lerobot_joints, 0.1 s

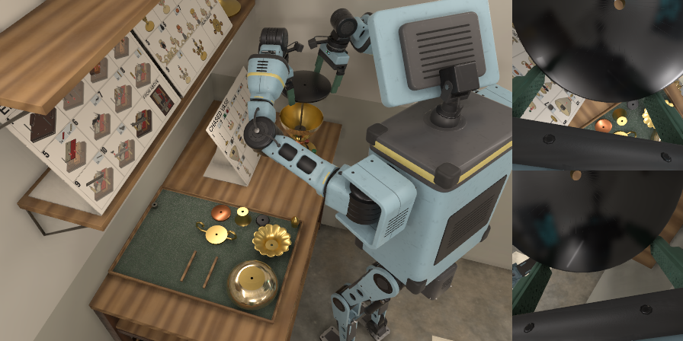R joints 97 17 -62 82 88 -107 -12, 487 -55 407, 4 18 -98, 97 -22 0, 110. L joints 95 16 -55 70 84 -114 -50, 522 100 406, -5 -19 -98, -97 22 0, 110. Torso joints 517. Base. Camera -368 838 1274, 55 -38 -74, -58 -81 -1
{"right_j1.pos": 97.3, "right_j2.pos": 17.2, "right_j3.pos": -61.8, "right_j4.pos": 82.3, "right_j5.pos": 88.3, "right_j6.pos": -107.2, "right_j7.pos": -12.1, "right_grip.pos": 100, "left_j1.pos": 95.0, "left_j2.pos": 16.3, "left_j3.pos": -55.3, "left_j4.pos": 70.1, "left_j5.pos": 84.3, "left_j6.pos": -113.9, "left_j7.pos": -49.6, "left_grip.pos": 100, "t1.pos": 516.7, "forward.pos": 0.0, "left.pos": 0.0, "turn_left.pos": 0.0}

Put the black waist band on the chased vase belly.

{"right_j1.pos": 97.1, "right_j2.pos": 16.9, "right_j3.pos": -61.6, "right_j4.pos": 82.4, "right_j5.pos": 88.0, "right_j6.pos": -106.0, "right_j7.pos": -11.5, "right_grip.pos": 100, "left_j1.pos": 94.8, "left_j2.pos": 15.8, "left_j3.pos": -55.0, "left_j4.pos": 70.1, "left_j5.pos": 85.0, "left_j6.pos": -113.4, "left_j7.pos": -49.4, "left_grip.pos": 99, "t1.pos": 516.9, "forward.pos": 0.0, "left.pos": -2.5, "turn_left.pos": -1.2}
